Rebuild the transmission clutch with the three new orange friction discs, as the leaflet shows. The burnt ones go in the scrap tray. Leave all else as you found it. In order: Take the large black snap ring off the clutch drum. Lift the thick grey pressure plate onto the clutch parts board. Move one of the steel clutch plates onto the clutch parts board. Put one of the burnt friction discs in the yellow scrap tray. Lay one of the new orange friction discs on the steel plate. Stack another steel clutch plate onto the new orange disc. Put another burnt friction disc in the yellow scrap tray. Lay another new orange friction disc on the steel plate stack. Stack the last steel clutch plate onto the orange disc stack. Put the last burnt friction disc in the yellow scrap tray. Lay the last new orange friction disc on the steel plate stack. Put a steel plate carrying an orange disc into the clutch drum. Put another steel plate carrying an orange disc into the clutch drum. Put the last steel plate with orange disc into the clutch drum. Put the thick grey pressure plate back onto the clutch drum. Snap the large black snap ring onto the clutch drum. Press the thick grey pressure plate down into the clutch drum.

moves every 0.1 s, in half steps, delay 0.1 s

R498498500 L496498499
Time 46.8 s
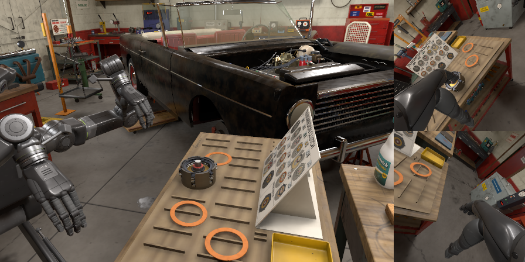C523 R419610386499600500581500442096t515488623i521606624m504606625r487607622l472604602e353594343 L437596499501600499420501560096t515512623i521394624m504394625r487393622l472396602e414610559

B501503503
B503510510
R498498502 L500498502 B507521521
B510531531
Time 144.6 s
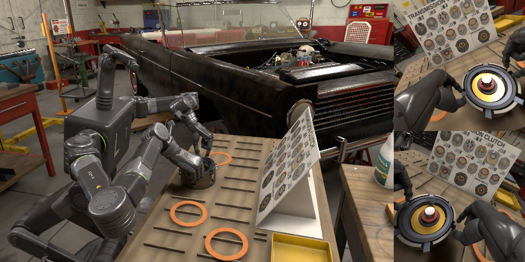C523 R492640471507596526597499475010t516529624i515563625m507544574r490540566l479539560e445612389 L501639510495596473403501524007t515469625i516437626m506456567r490459559l478459554e486611605

Li499500500m500499504r500501505l501501504
Rt500502500 Li500502500m500500502
Li500502500m500500502
Lm500500502r500500501l500500501
hold
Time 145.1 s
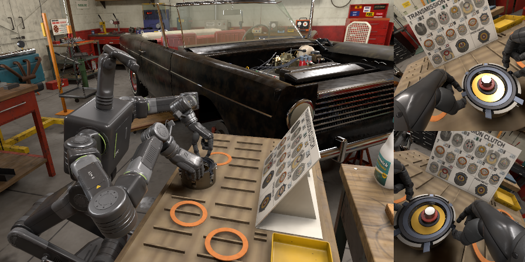C523 R492640471507596526597499475009t515529625i515563625m507544574r490540566l479539560e445612389 L501639510495596473403501524009t515470624i515436625m506456572r490460566l479461559e486611605

Lm500500502
hold
Rt499502500
R498498502
R494502507 L496504499
R490504510500498500500 L494508499
R490504508 L494508499
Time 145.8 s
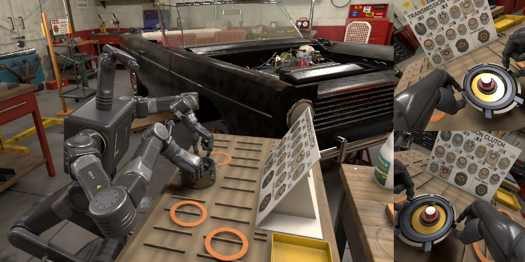C523 R492640472507596526597499476007t514531625i515563625m507544574r490540566l479539560e445612389 L500640509495596473403501524009t515470624i515437625m506456574r490460566l479461560e486611605

R492500506t501499500 L496504499
R495500505 L496502499
R495500505 L496502499
hold
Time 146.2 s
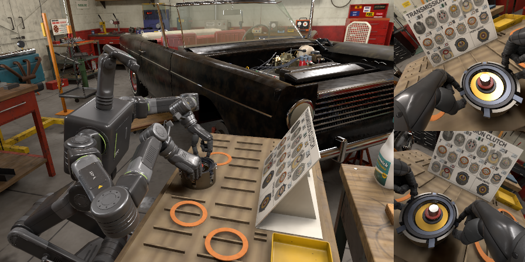C523 R491641473507596526597499476008t515531625i515564626m507544574r490540566l479539560e446612390 L500641509495596473403502524009t515470624i515436625m506456574r490460566l479461560e486612605

hold
Li500502499
Lt501495499i501506498m500500498r500500498l500500499
Ri500498500 Lt501494499i501508498m500500497r500500497l500500497
Lm500500497r500500497
L498498500500502502500i501506499m500500497r500500497l501500497
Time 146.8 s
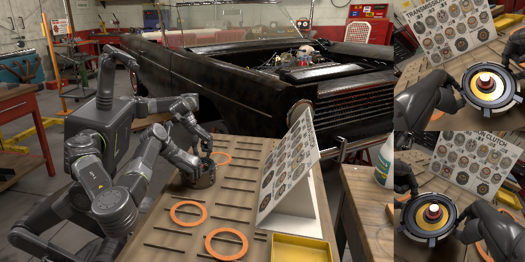C523 R491641473507596526597499476009t515530625i515564626m507544574r490540566l479539560e446612390 L500641509495596473403501524005t515467623i515438625m506456573r490460564l479461558e486612605

R498496502i500498499 L496496499t501497499m500500497r500500497
R500496498 L496494499t501498500i501504499m500500497r500500497l500500498
R503496497 L498492500t501500500i501503499m500500497r500499498l500499498
R503494497 L498492500t500501501i500502500m500500499l500499499
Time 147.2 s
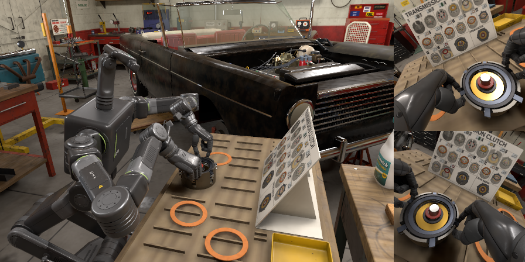C523 R491641473507596526597499476008t515530625i515564625m507544574r490540566l479539560e446612390 L500641509494596473403501524003t515465623i516439625m506456569r490460561l479461555e486612605

R500494498 L498492500t500502501m500500501r500499501l500499501
Ri500501500 Li500499500m500500502r500500502l500500502
Lt501502500m500500502r500500502
Lm500500502r500500502l500501502
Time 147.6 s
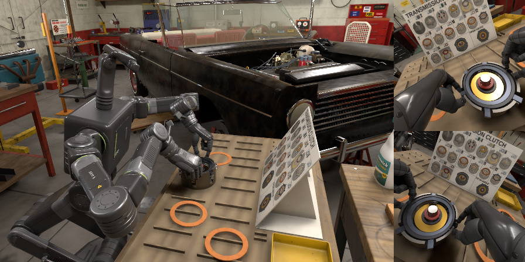C523 R491640472507596526597499476008t515530625i515563625m507544574r490540566l479539560e445612390 L500640509494596473403501525005t514467624i515438625m506456569r490459561l479460555e486612605

Lm500500502r500500502
Lm500500502
Lr500501501l500500501
Rt500504500i500498501 Lt500497500i500505500
Rt500505500i500497501 Lt501493499i501508499m500500499r500500499l500500499
Rt500505500i501495500 Li501508498m500500497r500500497l500500498
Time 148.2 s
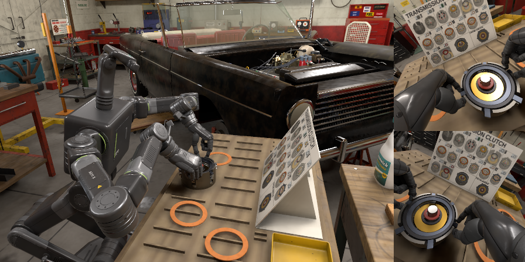C523 R491640472507596526597499476006t515532625i515563626m507544574r490540566l479539560e445612390 L500640509494596473403501525004t515467624i515439625m506456572r490460564l479461558e486612605

Rt500503499 Lt501495499i501508498l500500498
Rt500507498i501493498m500500498r500500498l500500498 Lt501495499m500500497r500500497l500499498
Rt500505499i500495499m500500497r500500497 Lm500500497r500499497l501499498
Rm500500497r500500497l500500497 Li501505498m500500497l500499498
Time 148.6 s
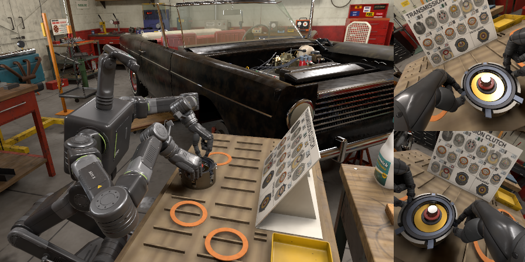C523 R491640472507596526597499476000t515536624i516558625m507544573r490540565l478539559e445612390 L500640509494596473403501524000t515463624i516443625m507456568r490460560l478460555e486612605

Rm500500497r500500497 Lt500496499m500500497r500499498l500499498
Rt500503499i500497499m500500497l500501498 Lr500499499
Ri501496499r500501498
hold
hold
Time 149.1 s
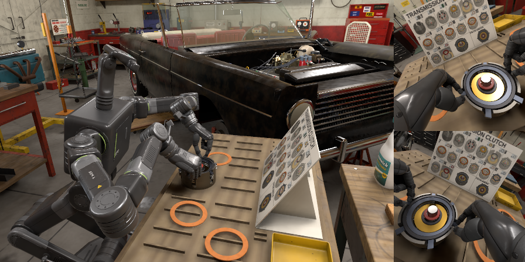C523 R491640472507596526597499476000t515538624i516556625m507544569r490541561l478540555e445612390 L500640509494596473403501524000t515462623i516444624m506456565r490458558l479459553e486612605

hold
Ri500497499
L496500499
hold
Li501505499
hold
R498500500
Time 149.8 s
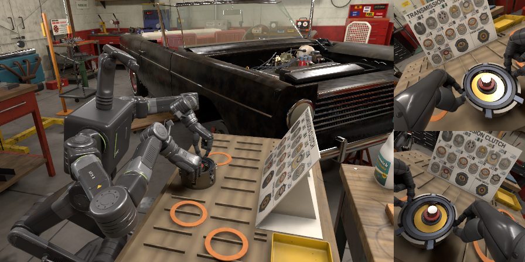C523 R491640472507596526597499476000t515537624i516557625m507544569r490541561l478540555e445612390 L500639509494596473403501524000t515463624i517443625m507456565r490458558l478459553e486612605

hold
L496500499i501506498
R500496500 L496498499
R500494500 L496496499
R498494502 L496494499
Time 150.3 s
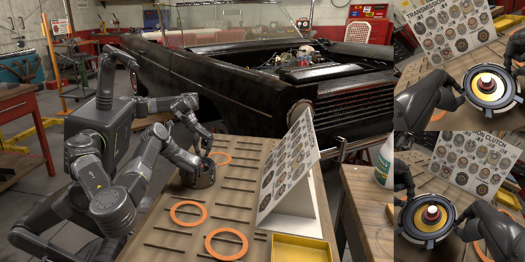C523 R491640472507596526597499476000t515536624i516557626m507544569r490541561l478540555e445612390 L500639510494596473403501524000t515464624i517443625m507456565r490458558l478459553e486612605

R498494502 Li500503499
hold
L498502502502500500500
hold
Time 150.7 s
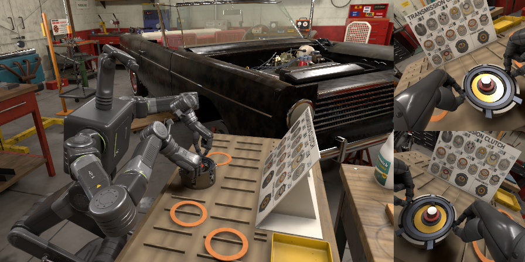C523 R491639472507596526597499476000t515538624i516556625m507544569r490541561l478540555e445611390 L500638509494596472403501525000t515460623i517448623m507456565r490458558l478459553e486611605

hold
Rt501504499m500500499l501500499
Ri501496499r500500499
Rm500500499
Rm500500499
Rt500504499i500497499
hold
Rt500503499i500498499 L498498502500500500500
Rm500500501r499500501
hold
Rl500500501
